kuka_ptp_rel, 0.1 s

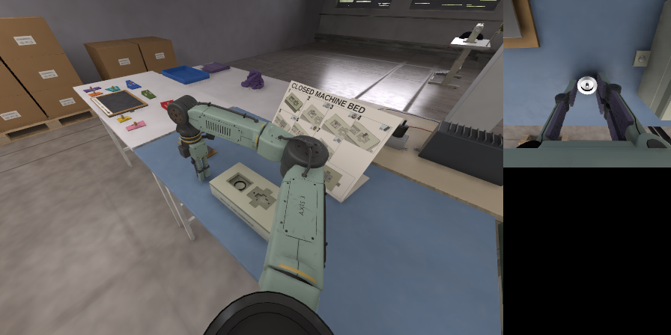R joints 11 96 -83 89 95 -97 -70, 687 313 27, 0 0 -100, -52 -86 0, 32. Torso joints 618. Base. Head 12 42. Camera 238 18 504, 72 16 -67, 21 -98 0

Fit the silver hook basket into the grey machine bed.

PTP_REL {A1 -0.04, A2 1.45, A3 0.05, A4 -0.45, A5 1.39, A6 -0.11, A7 -0.21}
GRIP(23.4)
